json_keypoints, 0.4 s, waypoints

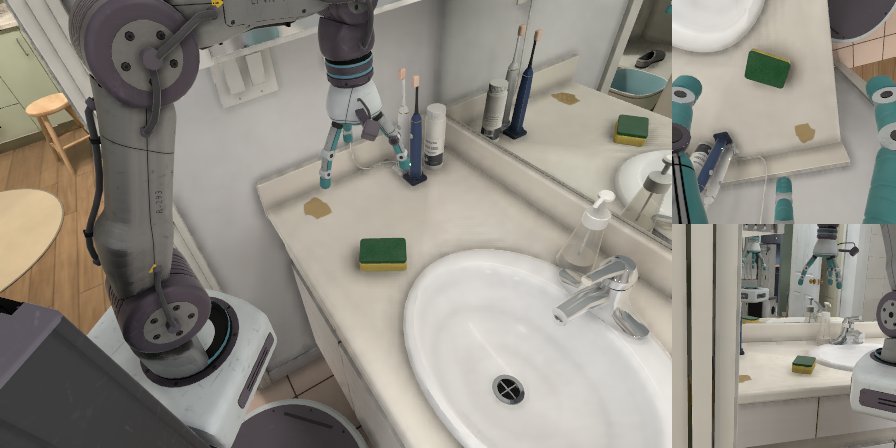R 331 -195 1104, 0 0 -100, 0 100 0, 119, tips 0 -69 123, 59 34 123, -59 34 123. Camera -135 -347 1446, 66 29 -69, 29 -95 -12
{"arm": {"points": [330.9, -194.8, 1223.9, 330.9, -264.5, 1103.9, 330.9, -125.2, 1103.9], "thumb": [0.0, -68.5, 123.2], "index": [59.2, 34.2, 123.3], "middle": [-59.2, 34.2, 123.3]}}

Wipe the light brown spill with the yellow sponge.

{"arm": {"points": [331.0, -194.5, 1215.9, 331.0, -264.2, 1095.9, 331.0, -124.9, 1095.8]}}
